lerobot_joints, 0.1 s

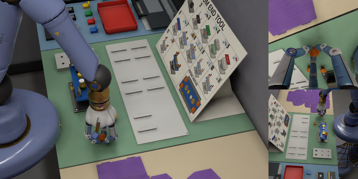R joints 7 14 -14 139 7 27 -153, 341 -103 35, 0 -1 -100, -59 81 0, 10, tips 0 -11 146, 12 7 146, -11 7 146. Torso joints 539. Base. Camera 162 -987 1092, 22 69 -69, 95 -31 0
{"j1.pos": 6.8, "j2.pos": 14.4, "j3.pos": -14.2, "j4.pos": 138.5, "j5.pos": 7.0, "j6.pos": 27.5, "j7.pos": -152.9, "grip.pos": 7, "thumb_x.pos": 0.0, "thumb_y.pos": -11.1, "thumb_z.pos": 145.8, "index_x.pos": 12.3, "index_y.pos": 6.9, "index_z.pos": 146.2, "middle_x.pos": -11.4, "middle_y.pos": 6.7, "middle_z.pos": 146.1, "t1.pos": 538.7, "forward.pos": 0.0, "left.pos": 0.0, "turn_left.pos": 0.0}

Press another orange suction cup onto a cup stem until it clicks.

{"j1.pos": 0.6, "j2.pos": 7.0, "j3.pos": -14.9, "j4.pos": 140.0, "j5.pos": 2.8, "j6.pos": 33.1, "j7.pos": -141.8, "grip.pos": 0, "thumb_x.pos": 0.0, "thumb_y.pos": -4.1, "thumb_z.pos": 142.6, "index_x.pos": 2.1, "index_y.pos": 1.3, "index_z.pos": 140.8, "middle_x.pos": -1.9, "middle_y.pos": 1.3, "middle_z.pos": 140.8, "t1.pos": 538.7, "forward.pos": 0.1, "left.pos": -0.1, "turn_left.pos": 0.0}
